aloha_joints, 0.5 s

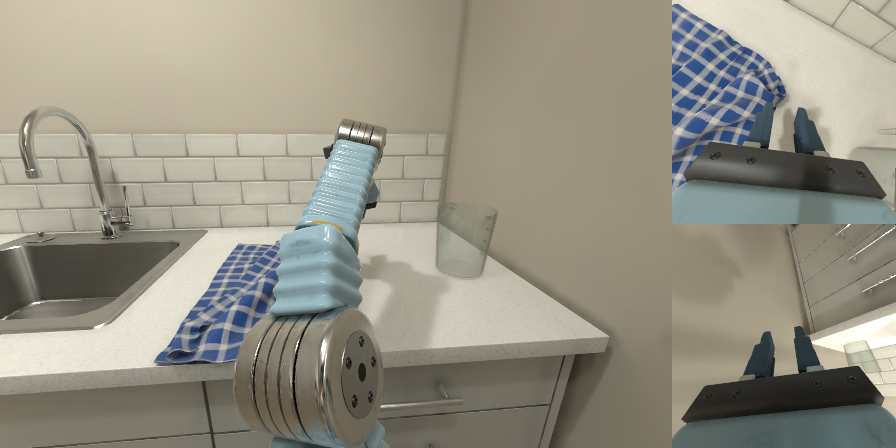R joints -37 10 35 83 -23 69 16, 306 139 990, 37 53 -76, -82 58 0, 30. L joints 29 -20 -27 62 -36 77 -150, 55 698 1023, -1 67 -74, 98 16 13, 32. Torso joints 253. Camera -21 95 1203, 9 95 -29, 100 -9 0
[0.512, -0.347, -0.470, 1.076, -0.636, 1.346, -2.613, 0.34, -0.637, 0.174, 0.618, 1.447, -0.404, 1.206, 0.280, 0.32, 0.253]

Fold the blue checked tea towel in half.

[0.524, -0.252, -0.541, 1.004, -0.624, 1.364, -2.576, 0.40, -0.638, 0.175, 0.618, 1.446, -0.405, 1.206, 0.281, 0.32, 0.253]
